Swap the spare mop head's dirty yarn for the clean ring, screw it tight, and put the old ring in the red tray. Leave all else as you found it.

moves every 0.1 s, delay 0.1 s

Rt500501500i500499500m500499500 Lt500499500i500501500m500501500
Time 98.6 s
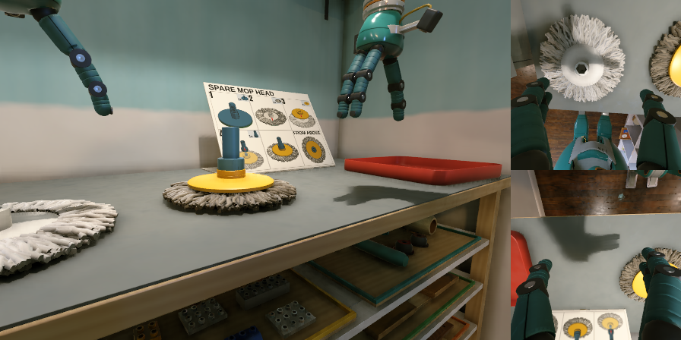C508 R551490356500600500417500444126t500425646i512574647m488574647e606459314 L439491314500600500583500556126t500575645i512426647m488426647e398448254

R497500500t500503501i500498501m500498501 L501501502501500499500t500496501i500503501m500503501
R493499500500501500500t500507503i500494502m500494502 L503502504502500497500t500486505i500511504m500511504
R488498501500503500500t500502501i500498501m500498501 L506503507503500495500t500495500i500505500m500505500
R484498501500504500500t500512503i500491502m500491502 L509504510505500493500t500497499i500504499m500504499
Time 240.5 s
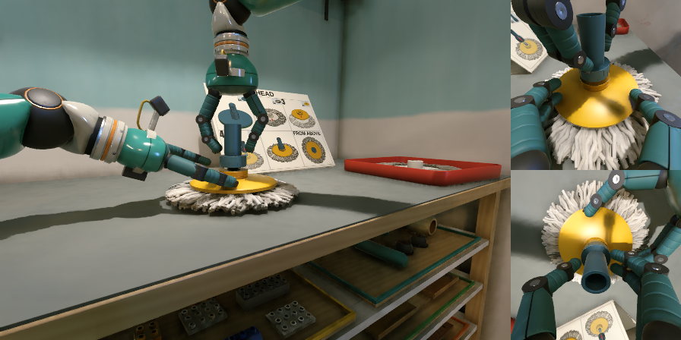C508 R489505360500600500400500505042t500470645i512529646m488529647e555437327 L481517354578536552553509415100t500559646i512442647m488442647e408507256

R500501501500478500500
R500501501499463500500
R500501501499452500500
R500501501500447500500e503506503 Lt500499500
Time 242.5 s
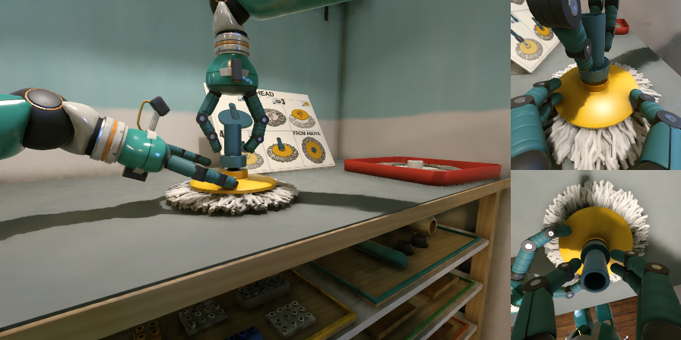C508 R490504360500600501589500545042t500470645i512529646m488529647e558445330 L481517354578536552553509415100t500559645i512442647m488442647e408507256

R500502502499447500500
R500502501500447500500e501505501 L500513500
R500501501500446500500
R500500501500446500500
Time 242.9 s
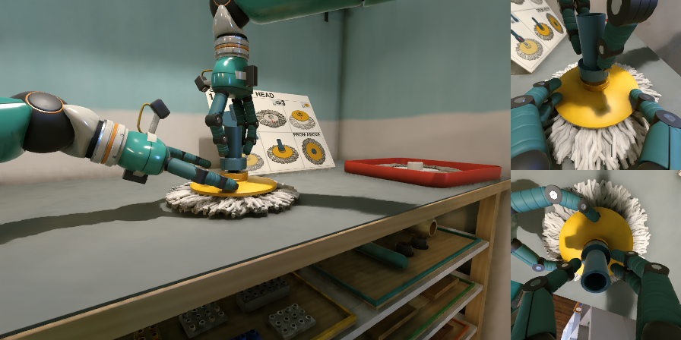C508 R490504363500600500529500596042t500470645i512529646m488529647e559446334 L482516357578535552553509415100t500559646i512442647m488442647e409506258

R499500501500446500500e500503501
R500501501500446500500 L500512500
R500501501500451500500 Lt500498500m500503500
R500501501500461500500e500503501 L500513500
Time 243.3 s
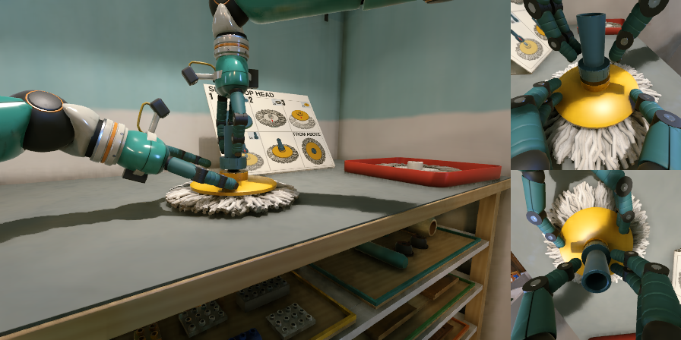C508 R490505360500600500460500592042t500470645i512529646m488529647e558448331 L481517354578536552553509415100t500559646i512442647m488442647e408507255

R500501501500473500500
hold
R500500501499497500500
hold
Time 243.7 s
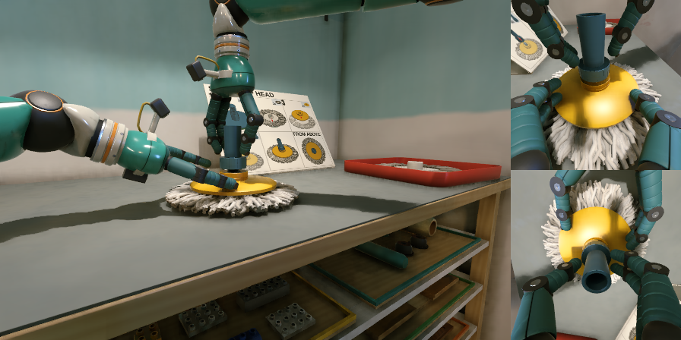C508 R489505360500600500426500568042t500470645i512529646m488529647e558449331 L481517354578536552552509415100t500559645i512442647m488442646e408507255

R500501501500500500500t500505500i500496500m500495500 Lt500498501
Lm500504501
Ri500496500m500495500
Rt500504500i500496500m500495500
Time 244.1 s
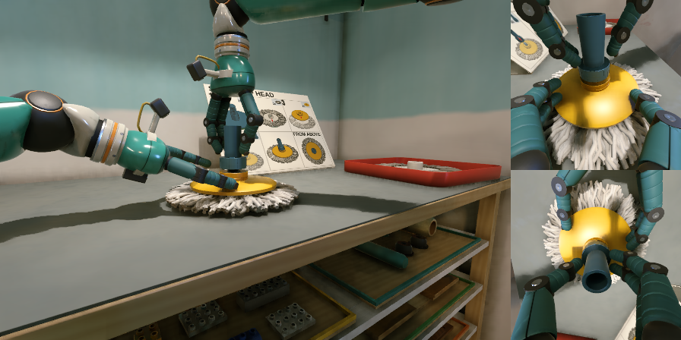C508 R490505360500600500426500567036t500473645i512526646m488526647e558449331 L481517354578535552552509415100t500559645i512442647m488442646e408507255

Rt500504500i500496500m500495500
Rt500504500i500496500m500495500
Rt500504500i500496500m500495500
Rt500499500i500496500m500495500
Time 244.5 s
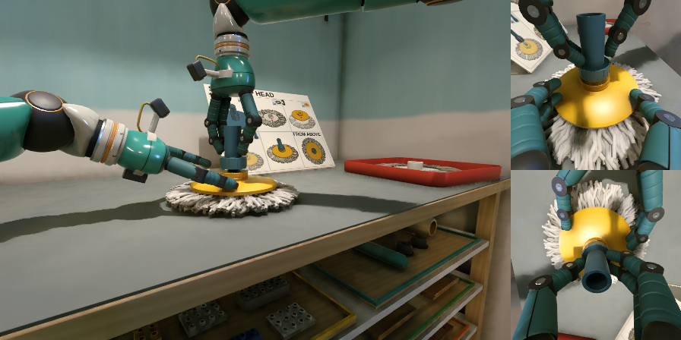C508 R490505360500600500426500567026t500478645i512522646m488521647e558449331 L481517354578535552552509415100t500559646i512442647m488442647e408507255

Ri500496500m500499500
Rt500503499i500499500m500497499
Rt500516495i500492497m500489496
Rt500523491i500485494m500483493
hold
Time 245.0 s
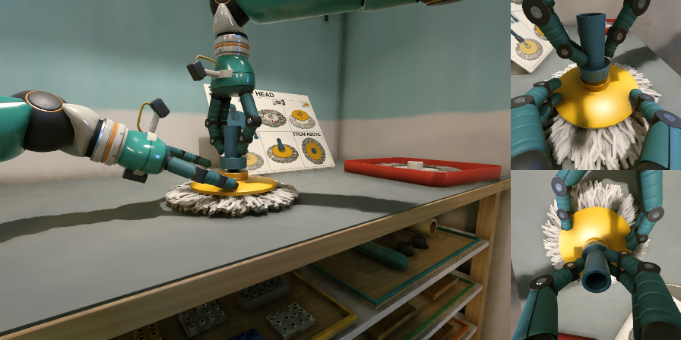C508 R490505360500600500426500567022t500480645i512519646m488519647e558449331 L481517354578535552552509415100t500559646i512442647m488442647e408507255

R499501501500504500500t500522491i500483494m500481493 Lm500504501
R499501501500514500500t500524489i500481493m500479492
R499501501500525500500t500525489
R499502501500535500500t500526488
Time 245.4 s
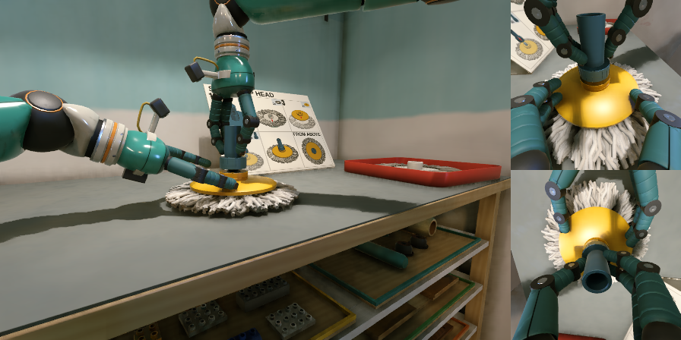C508 R490505360500600500441500581021t500480645i512518646m488518646e558448331 L481517354578536552552509415100t500559646i512442647m488442647e408507255

R499502501500542500500i500481492m500478491
R499502501500545500500
R499502501500545500500t500528486i500479491m500477490 Lt500498500
R499502501500545500500
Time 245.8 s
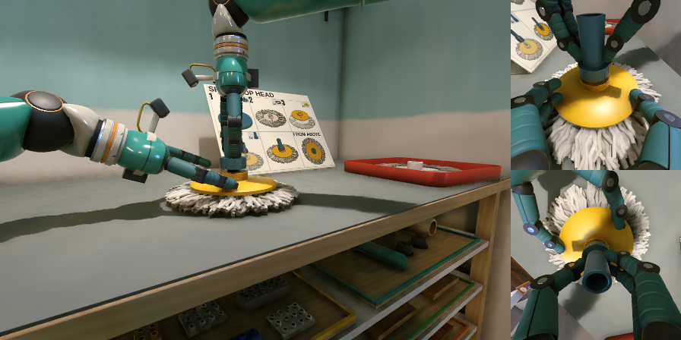C508 R489505360500600500502500600021t500480645i512518646m488518646e558446330 L481517354578536552552509415100t500559646i512442647m488442647e408507256

R499502501500545501500
R499502501500545501500 Lm500505500
R499502501499545500500
R499501501499545500500 Lt500497500
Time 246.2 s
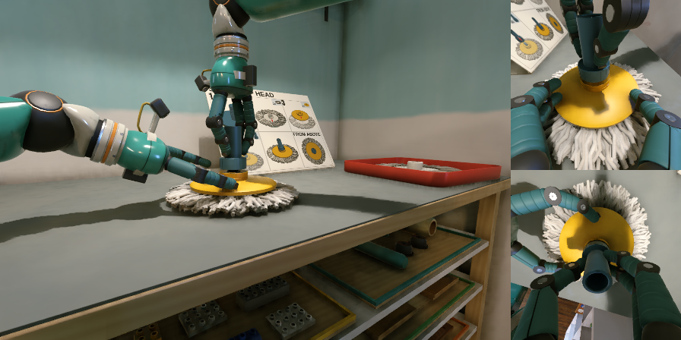C508 R489506360500600500564500576020t500481645i512518646m488518646e557443329 L481517354578536552553509415100t500559645i512442647m488442646e408507256

R499501501500545500500
R499502501500545500500
R499502501500545500500 Lm500505501
R499501501499545500500 Lt500497501
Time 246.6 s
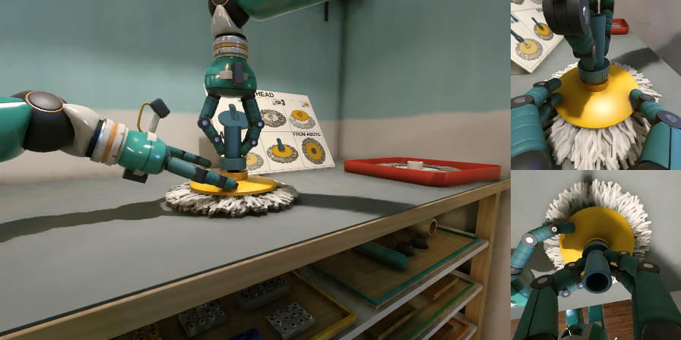C508 R489506360500600500598500519020t500481645i512518646m488518646e556441328 L481517354578536552553509415100t500559645i512442647m488442646e408507255

R499501501499545500500
R499502501500545500500
R499502501500545500500
R500501501500545500500 Lt500497501
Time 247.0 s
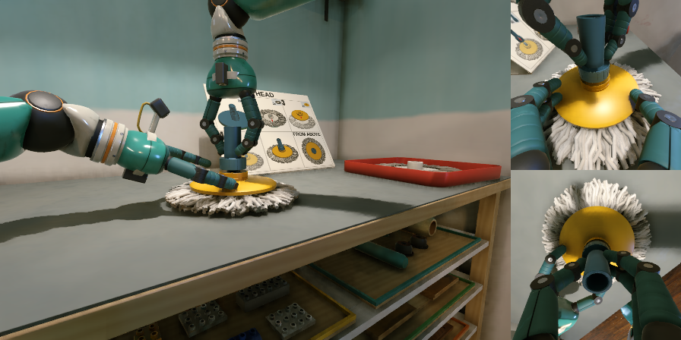C508 R489506360500600500589500453020t500481645i512518646m488518646e555438327 L481517354578536552552509415100t500559645i512442647m488442646e408507255

R500501501500545500500
R499502501500545500500
R499502501500545500500
R500501501500545500500 Lt500497501m500505502
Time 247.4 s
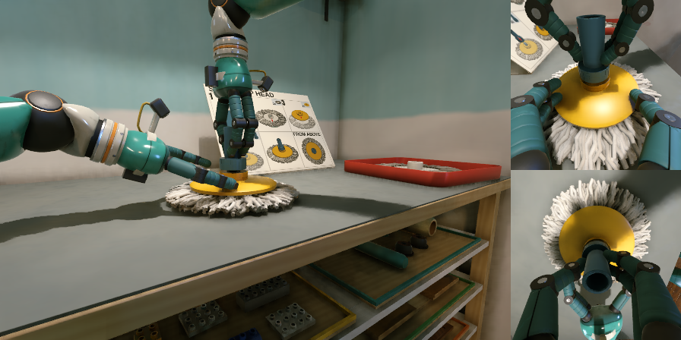C508 R489506360500600500540500408020t500480645i512518646m488518646e554436326 L481517354578536552552509415100t500559645i512442647m488442646e408507255

R500501501500545500500
R500501501500545500500
R500502501500545501500 Lm500505501
R499502501500545501500
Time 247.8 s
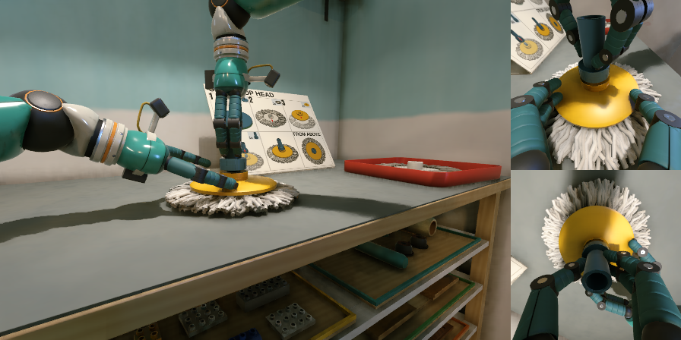C508 R489506361500600500473500404020t500480645i512518646m488518646e554435326 L481517354578536552553509415100t500559646i512442647m488442647e408507255

R499502501499545500500
R500502501499546500500
R500502501500546500500 Lm500505500
R500501501500545500500
